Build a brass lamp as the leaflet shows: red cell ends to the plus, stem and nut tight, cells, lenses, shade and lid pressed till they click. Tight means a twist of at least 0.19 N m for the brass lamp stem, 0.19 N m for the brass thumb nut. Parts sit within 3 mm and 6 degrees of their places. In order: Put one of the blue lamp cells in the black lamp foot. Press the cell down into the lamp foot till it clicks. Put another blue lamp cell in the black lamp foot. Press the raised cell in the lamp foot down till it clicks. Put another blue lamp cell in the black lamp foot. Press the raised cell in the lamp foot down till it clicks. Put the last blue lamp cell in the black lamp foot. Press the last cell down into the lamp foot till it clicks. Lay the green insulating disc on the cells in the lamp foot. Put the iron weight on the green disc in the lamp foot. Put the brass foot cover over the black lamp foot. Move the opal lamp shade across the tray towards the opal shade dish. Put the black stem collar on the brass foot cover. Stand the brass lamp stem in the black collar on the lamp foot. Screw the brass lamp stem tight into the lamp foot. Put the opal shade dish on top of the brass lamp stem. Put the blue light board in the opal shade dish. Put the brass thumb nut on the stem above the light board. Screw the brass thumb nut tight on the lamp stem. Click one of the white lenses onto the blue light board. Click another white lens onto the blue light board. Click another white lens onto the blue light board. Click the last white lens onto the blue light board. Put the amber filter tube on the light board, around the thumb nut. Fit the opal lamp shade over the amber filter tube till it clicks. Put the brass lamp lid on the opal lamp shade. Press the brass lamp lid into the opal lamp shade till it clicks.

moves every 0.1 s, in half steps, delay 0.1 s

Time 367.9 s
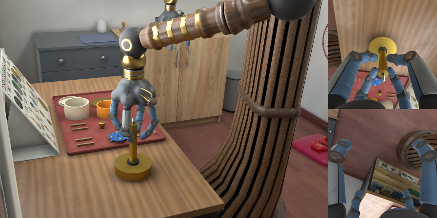C525 R515630755500600500509500400196t500390679i609500679m500609679r391500679e586502804 L485635498500600500484500401038t500529679i529500679m500471678r471500679e575526463

L502510500500408500500e506530500
L502510500500408500500e506526500
L502512500500408500500e502530502
L502510500498408500500e504530502
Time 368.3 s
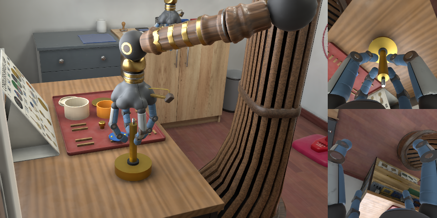C525 R515630755500600500509500400196t500390679i609500679m500609679r391500679e586502804 L485638498500600500552500415038t500529679i529500679m500471678r471500679e577532463

L502510502500408500500e506532502
L502508500500408500500e508532502
L502510500500406500500e506536504
L502510500500404500500e508534504
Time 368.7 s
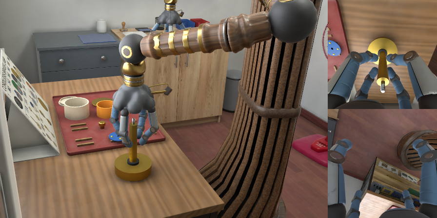C525 R515630755500600500509500400196t500390679i609500679m500609679r391500679e586502804 L485640498501600500595500470038t500529679i528500679m500471678r471500679e578539464

L502512500498404500500e508534504
L502510502498404500500e508540506
L502510502500404500500e510544508
L502512502500404502500e512540508
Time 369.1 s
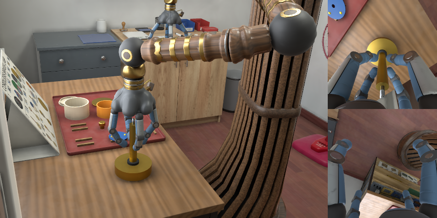C525 R515630755500600500509500400196t500390679i609500679m500609679r391500679e586502804 L485643498501600500590499543038t500529679i528500679m500471678r471500679e580547465

L502510500498404502500
L502510500500404500500
L502512500500404500500e508548514
L502512502500404500500e506544514
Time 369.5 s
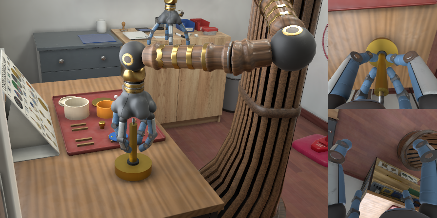C525 R515630755500600500509500400196t500390679i609500679m500609679r391500679e586502804 L485645498500600501537499593038t500529679i528500679m500471678r471500679e583557467

L502510502498404500500e506548516
L502510500498402500500e508554520
L502510500500400500500e508554522
L502512500500400500500e506554524
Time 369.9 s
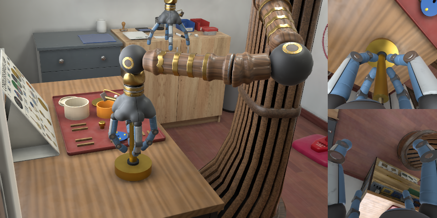C525 R515630755500600500509500400196t500390679i609500679m500609679r391500679e586502804 L485648498500600500463500593038t500529679i528500679m500471678r471500679e585568471

L502512500498416500500e504546522
L502512500498456500500
L500510500t500496500i495500500m500503501r505500500
L500508502t500490500i490500500m500509501r511500500
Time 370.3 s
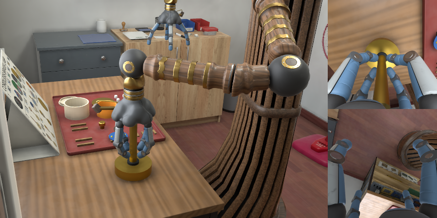C525 R515630755500600500509500400196t500390679i609500679m500609679r391500679e586502804 L485650498501600500423500564038t500528679i528500679m500471678r471500679e586577476

L502508502500500500500t500488500i488500500m500512500r512500500
Lt500495500i494500499m500507499r507500499
L502508502500518500500i499500499m500506499r505500499
L502508502500558500500t500494496i489500494m500508495r508500495e494470484
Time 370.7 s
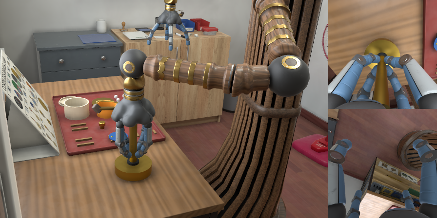C525 R515630755500600500509500400196t500390679i609500679m500609679r391500679e585502805 L485651498500600500424500565021t500520680i522500680m500479680r481500680e586578476

L502508502500590500500t500488494i481500490m500516491r515500491e488452476
L502508500500602500500t500484491i474501486m501522487r521500487e486450478
L502506502500602498500t500484491i474501485m501523486r523499486e486452480
L502506502500600498500m502523486
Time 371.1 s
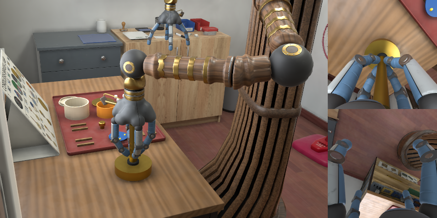C525 R515630755500600500509500400196t500390679i609500679m500609679r391500679e585502804 L485651498500600500479500598018t500518679i520500679m499480679r482501679e585569472

L502506502500600498500i475502485e484454484
L502506502500600498500
L502506502500600498500e482456486
L502506502500600500500
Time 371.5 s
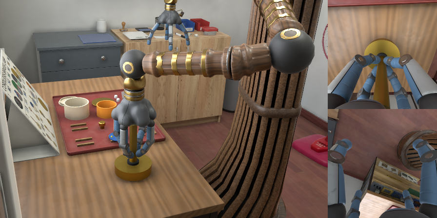C525 R515630755500600500509500400196t500390679i609500679m500609679r391500679e585502805 L485651497500600500552500586018t500518678i520500679m499480679r483501679e583559468

L502506504500600500500e478456490
L502506504500598498500m504523486r522498486
L502506504498590498500
L502506504500580500500
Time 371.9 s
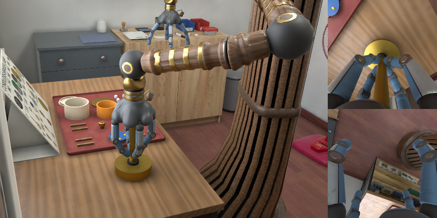C525 R515630755500600500509500400196t500390679i609500679m500609679r391500679e586502804 L485651497500600500596500529018t500518678i520500679m499480679r483500679e579549466

L502506504500576500500e482472496
L502506506498576500500
L504506506500576500500
L504506506500574500500e484474498
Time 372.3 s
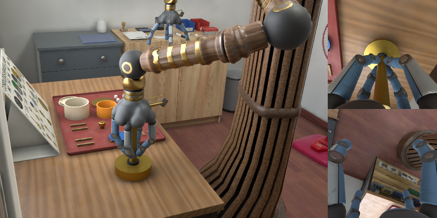C525 R515630755500600500509500400196t500390679i609500679m500609679r391500679e586502804 L485651497500600500596500472018t500518678i520500679m499481679r482500679e576543465

L504506506500574500500
L504506506500576500500
L504506506500576500500i475503485m505523486
L504506506500574500500e484482500
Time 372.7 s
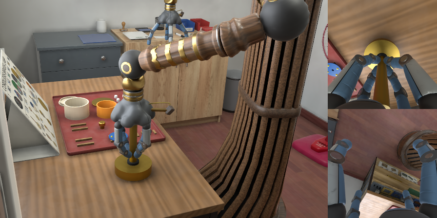C525 R515630755500600500509500400196t500390679i609500679m500609679r391500679e586502804 L484651497500600500566500425018t500518679i520500679m499481679r482501679e574538464

L504506506500574500500
L504506504500576500500e484478500
L504506504500576500500
L506506504500572500500
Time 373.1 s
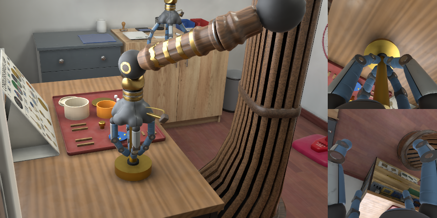C525 R515630755500600500509500400196t500390679i609500679m500609679r391500679e586502804 L484651497500600500516500401018t500518679i520500679m499481679r483501679e571533464

L506506504500546500500m506522486r522496487
L506506504500518500500
hold
hold
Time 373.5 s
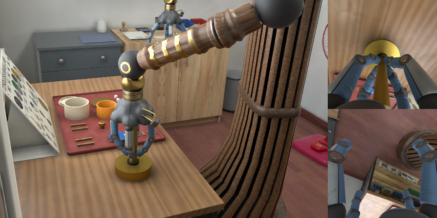C525 R515630755500600500509500400196t500390679i609500679m500609679r391500679e586502804 L484651497500600500489500401018t500518679i520500679m499481679r483501679e569531464

L506506504500534500500e494492500
L506506504500566500500
L506506504500574500500e486484502
L504506504500570500500i475505485m508522487r522495487
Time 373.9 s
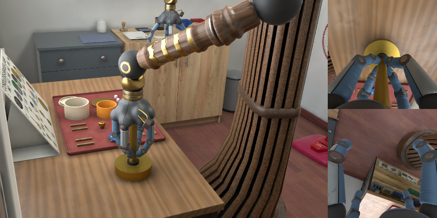C525 R515630755500600500509500400196t500390679i609500679m500609679r391500679e586502804 L484651497501600500460500408017t500518679i520499679m498481679r482502679e568529464

L504506504500546500500
Li475508485m511522487r522493487
L506506502
Li475509485r522491487
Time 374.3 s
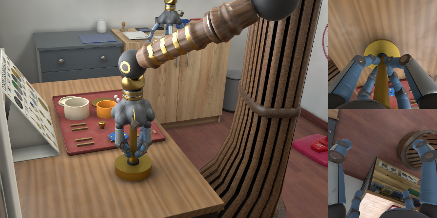C525 R515630755500600500509500400196t500390679i609500679m500609679r391500679e586502804 L484651497501600500439500421018t500518679i519498679m498481679r482503679e567526464

Lt500488493i481507489m504517490r517493490
L504502502t500496498i493503497m503506497r506498497
L504500502t500501500i501500500m500499500r499500500
L504498502t500501500i501500500m500499500r499500500
L504492502t500501500i502500500m500498500r499499500
L504472502t500501499i502500499m500498499r498499499
L504446502500502502500t500505499i505501499m501495500r494499499e508462500
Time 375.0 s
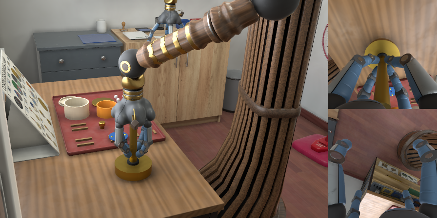C525 R515630755500600500509500400196t500390679i609500679m500609679r391500679e586502804 L484650498501600500438500422022t500521680i522498680m497479679r480503679e567526464

L502422500t500511499i510501499m502489500r488498499e514442500
L502408500t500516500i514502500m502485501r484498501e516440502
L502412500t500514500i515501500m501485500r484498500e512446504
L502428500i510501500m501490500r490499500e512452504
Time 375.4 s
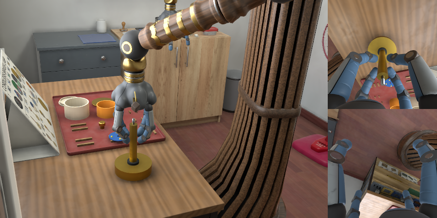C525 R515630755500600500509500400196t500390679i609500679m500609679r391500679e586502804 L485635498500600500438499422044t500532679i531499679m499469679r469501678e571515464

L500458500r495499500
hold
hold
hold
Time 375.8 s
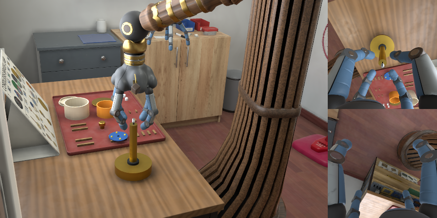C525 R515630755500600500509500400196t500390679i609500679m500609679r391500679e586502804 L485625498500600500437500422061t500540679i540500679m500460679r460500678e572508465

hold
hold
hold
L504498500
hold
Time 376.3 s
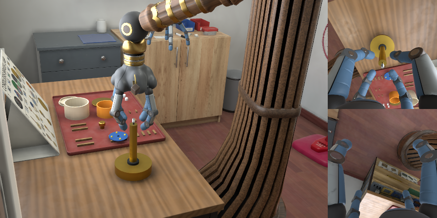C525 R515630755500600500509500400196t500390679i609500679m500609679r391500679e586502804 L485625498500600500437500422061t500541679i540500679m500459679r460500679e572508465

hold
hold
L500476504
L494454514500498500500t500503500i504500500m500497500r496500500
L476458542500486500500t500509500i509500500m500491500r491500500e468476508
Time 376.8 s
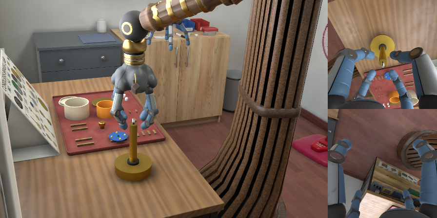C525 R515630754500600500509500400196t500390679i609500679m500609679r391500679e586502804 L485623498500600500437500422061t500541679i541500679m500459679r460500679e573507465

L458478570500472500500t500514500i514500500m500486500r486500500e434490512
L448500586500466498500t500516500i517500500m500483500r483500500e410508516
L446514590500464500500t500513500i514500500m500486500r486500500e408518518
L448522588500462500500r491500500e408524522
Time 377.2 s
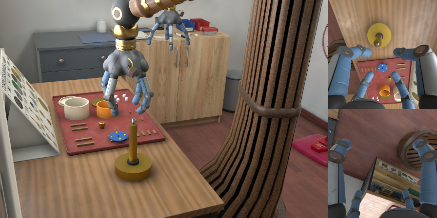C525 R515630755500600500509500400196t500390679i609500679m500609679r391500679e586502804 L476618511500600500452500412089t500555679i554500679m500446679r446500679e561504468

L450524588502462500500e406528528
L450522588502464502500e406530534
L450522588500464502500e410532536
L448524586500464502500e408534544
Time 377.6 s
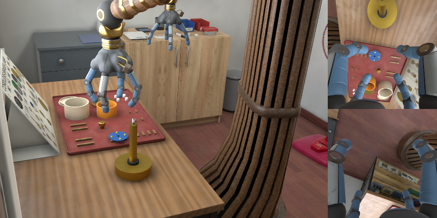C525 R515630755500600500509500400196t500390679i609500679m500609679r391500679e586502804 L464623531501600500480500402105t500562679i562500679m500438679r438500679e540510473

L448524588500464502500e414532546
L448524588500464502500e416532552
L448522588502464502500e418534556
L450522588502464500500e422534560
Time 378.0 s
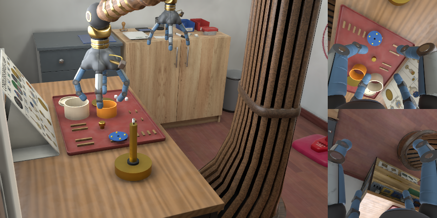C525 R515630755500600500509500400196t500390679i609500679m500609679r391500679e586502804 L452629550500600499508499400105t500562679i562500679m500438679r438500679e520517484

L450522586500464502500
L450524586500464502500
L448520586500464502500e432532570
L450526586500464502500e436534576
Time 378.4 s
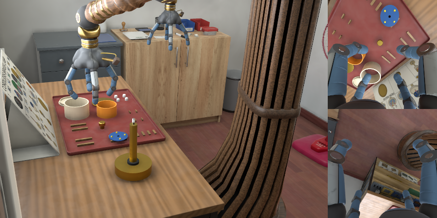C525 R515630755500600500509500400196t500390679i609500679m500609679r391500679e586502804 L440634570501600500536499407105t500562679i562500679m500438679r438500679e504524497

L448524586500464502500e440530580
L448524586502464502500e444534584
L448524586502464502500e452534582
L450522586500464502500e454534590
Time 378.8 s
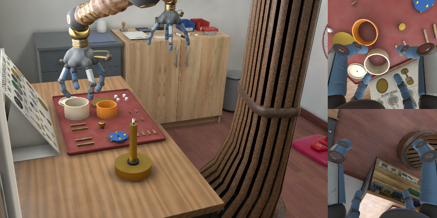C525 R515630755500600500509500400196t500390679i609500679m500609679r391500679e586502804 L427640590501600500561499421105t500562679i562500679m500438679r438500679e490531515

L450522586500464502500e458534594
L448522586500464504500e464532596
L448528584500464504500e468536602
L450528580500464504500e474534604
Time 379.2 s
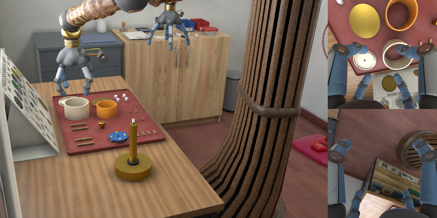C525 R515631755500600500509500400196t500390679i609500679m500609679r391500679e586502804 L416645609502600500581499441105t500562679i562500679m500438679r438500679e480539536

L458534570500468504500e482536598
L472538546502480504500e490534572
L486536522502490504500
L496520504
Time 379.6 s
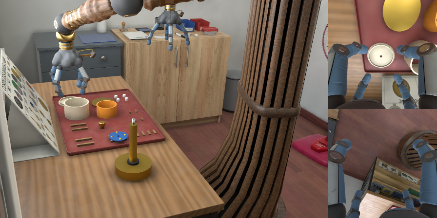C525 R515631755500600500509500400196t500390679i609500679m500609679r391500679e586502804 L406653625501600500592499461105t500562679i562500679m500438679r438500679e476546556

L500506498
hold
hold
hold
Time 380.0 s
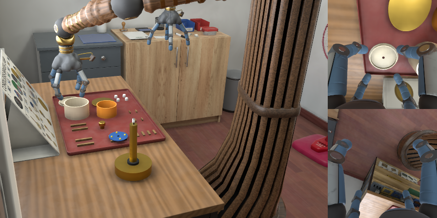C525 R515630755500600500509500400196t500390679i609500679m500609679r391500679e586501804 L405656625500600500593500463105t500562679i562500679m500438679r438500679e476548558

L502498498500500500500
L502508496
L502526492
L504540492
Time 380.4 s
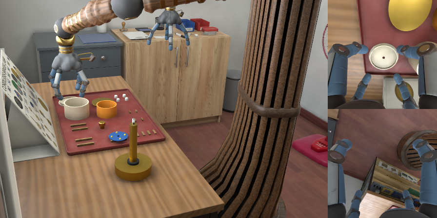C525 R515630755500600500509500400196t500390679i609500679m500609679r391500679e586502804 L405657625500600500593500463105t500562679i562500679m500438679r438500679e476548558

L504540496
L502528498
hold
hold
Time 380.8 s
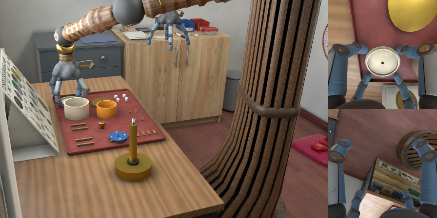C525 R515630755500600500509500400196t500390679i609500679m500609679r391500679e586502804 L405665625500600500593500463105t500562679i562500679m500438678r437500678e477554560

hold
Lt500495500i495500500m500505500r505500500
Lt500489500i489500500m500511500r511500500
Lt500488500i488500500m500512500r512500500
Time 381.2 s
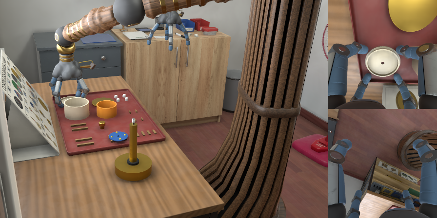C525 R515630755500600500509500400196t500390679i609500679m500609679r391500679e586502804 L405665625500600500593500463100t500559679i561500679m500440679r439500679e477554560

Lt500499500i498500500m500502500r502500500
Lt500497499i495500499m500506499r505500499
Lt500496499
Lt500495499i495500499m500507499r506500499
L504502496
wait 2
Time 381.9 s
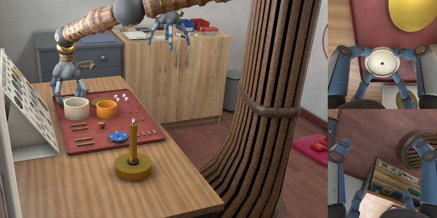C525 R515630755500600500509500400196t500390679i609500679m500609679r391500679e586502804 L405665625500600500593500463086t500553678i553500678m500447679r447500678e477554560

hold
L504500498
L504498498
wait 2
L502496496
hold
L502496498
L502494500
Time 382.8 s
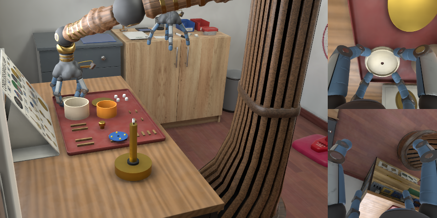C525 R515630755500600500509500400196t500390679i609500679m500609679r391500679e586502804 L405665624500600500593500463086t500553678i553500678m500447679r447500678e477554559

hold
L502492498
L502490498
L502484498e496488506
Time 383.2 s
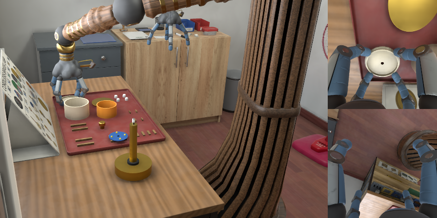C525 R515630755500600500509500400196t500390679i609500679m500609679r391500679e586501804 L405664625500600500593500463086t500553678i553500678m500447679r447500678e477553559

L504474498
L504462498
L504450494
L510442486500502500500
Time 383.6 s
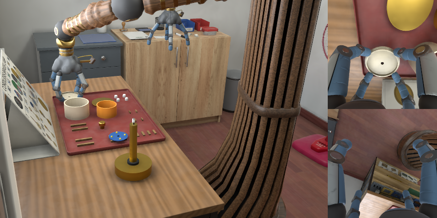C525 R515630755500600500509500400196t500390679i609500679m500609679r391500679e586502804 L405658624500600500593500463086t500553678i553500678m500447679r447500678e476549557

L518436472500504500500e500458460
L528438456500504498500e506456444
L536448442500504498500e512464434
L540462436500504498500e518472430
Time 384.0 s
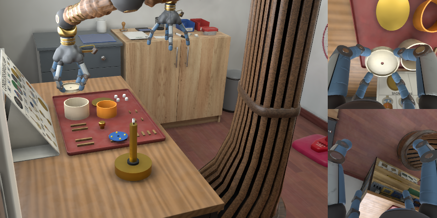C525 R515630755500600500509500400196t500390679i609500679m500609679r391500679e586502804 L410644617499600500592500460086t500553678i553500678m500447679r447500678e477540547

L542472432500506498500e522478430
L544478430500506498500e526482430
L544480428500504498500e528480432
L546480428500504498500e532480432
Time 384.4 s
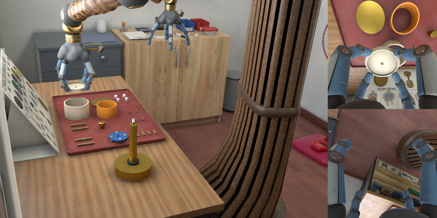C525 R515630755500600500509500400196t500390679i609500679m500609679r391500679e586501804 L419638603499600500590500457086t500553678i553500678m500447679r447500678e483534529

L546480428500506498500e536484432
L544480428e536484438
L544482428500504498500m499507498r504500499e540480438
L544482428500506498500e542482440
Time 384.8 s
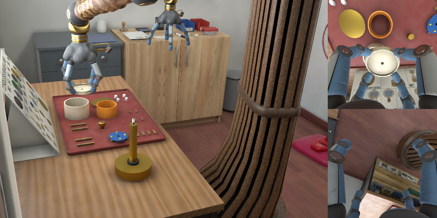C525 R515630755500600500509500400196t500390679i609500679m500609679r391500679e586502804 L429634587499600500589501454086t500553678i553500678m500447679r447500678e491529513

L544482428500506498500e544484440
L544480428500504498500e544478448
L546480428500504498500e546478450
L546480428500504498500e550480450
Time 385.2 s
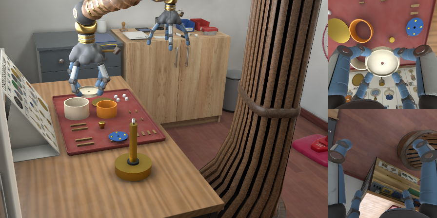C525 R515631755500600500509500400196t500390679i609500679m500609679r391500679e586502804 L438630572500600500587500450086t500553678i553500678m500447678r447500678e502524499

L544480430500504498500e554478450
L544482430500506498500
L544480428
L546480428500504500500e558480458
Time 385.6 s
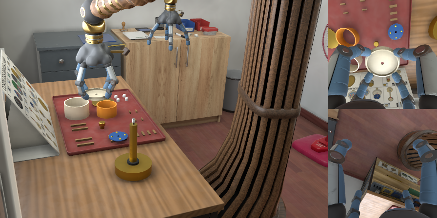C525 R515630755500600500509500400196t500390679i609500679m500609679r391500679e586502804 L448626556500600500585500447086t500553678i553500678m500447678r447500678e515519488

L546482430500506500500e558476462
L544482430
L544482430500504498500
L544480430500506498500
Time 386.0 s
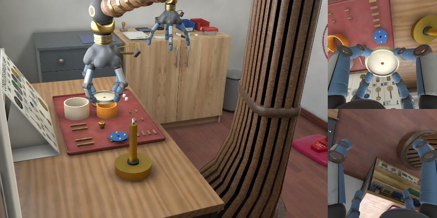C525 R515630755500600500509500400196t500390679i609500679m500609679r391500679e586502804 L458622541500600500583500444086t500553678i553500678m500447678r447500678e530514478

L544480428e566476472
L546480428498504500500e566474476
L546480430498506500500e568476478
L544480432500506500500e568482480
